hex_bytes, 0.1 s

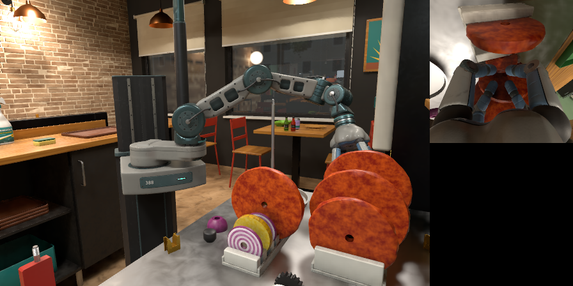R 415 266 807, 7 88 -47, 13 -48 -87, 32, tips 0 -27 157, 25 0 156, 0 24 156, -25 0 156. Base. Camera 382, 0 19 98, 100 3 0

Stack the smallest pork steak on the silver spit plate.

8177E1874800800800C63800800800800800800800800800800800800800800800
